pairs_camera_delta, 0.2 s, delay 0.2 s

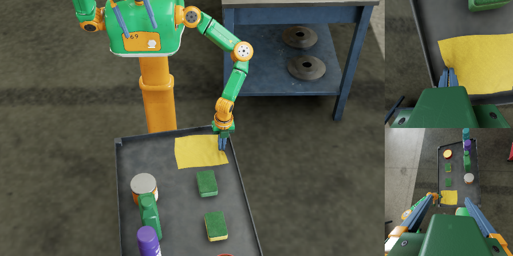R -158 -301 1435, 33 87 36, -94 26 23, 80. L 115 75 1855, 0 67 74, -99 8 -7, 2. Camera 2271, -4 -67 -74

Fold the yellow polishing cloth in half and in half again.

R: position x=+0 y=+1 z=+0 | L: position x=-6 y=+2 z=+2 grip=+1
